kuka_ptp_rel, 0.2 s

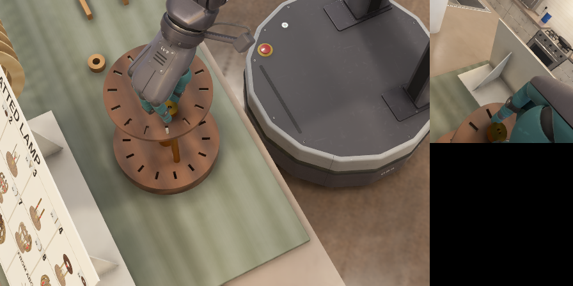R joints -26 108 154 -2 -72 7, 681 328 1173, -4 3 -100, 94 34 -3, 1, tips 7 32 123, 22 62 123, 6 35 80, -8 30 74, -18 32 64. Torso joints 680. Base. Camera 835 809 2163, -17 -37 -91, -90 44 -1

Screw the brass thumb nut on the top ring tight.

GRIP(0.0)
SET_thumb({thumb_x 2.4, thumb_y 1.2, thumb_z -0.1})
SET_index({index_x -2.2, index_y -0.3, index_z 0.4})
SET_ring({ring_x 0.3, ring_y 1.0, ring_z 1.6})
SET_little({little_x -0.1, little_y 0.0, little_z 1.1})
